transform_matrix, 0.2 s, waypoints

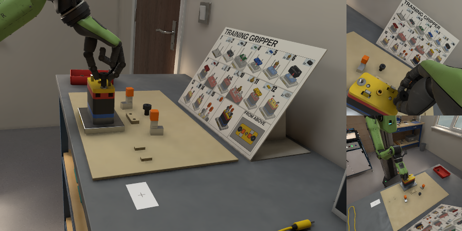R 566 -240 152, 0 0 -100, 95 -30 0, 14, tips 15 32 124, 25 62 125, 6 62 125, -10 43 56. Base. Camera 259 -916 340, 58 73 -36, 80 -59 9
matrix: 0.299 0.954 0.000 0.566 0.954 -0.299 0.004 -0.240 0.004 -0.001 -1.000 0.152; gripper: 0.014; thumb: 0.015 0.032 0.124; index: 0.025 0.062 0.125; middle: 0.006 0.062 0.125; ring: -0.010 0.043 0.056
base: 0.000 0.000 0.000

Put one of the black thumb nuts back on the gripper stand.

matrix: 0.299 0.954 -0.001 0.566 0.954 -0.299 0.005 -0.239 0.004 -0.002 -1.000 0.152; gripper: 0.000; thumb: 0.016 0.045 0.120; index: 0.023 0.054 0.123; middle: 0.006 0.056 0.123
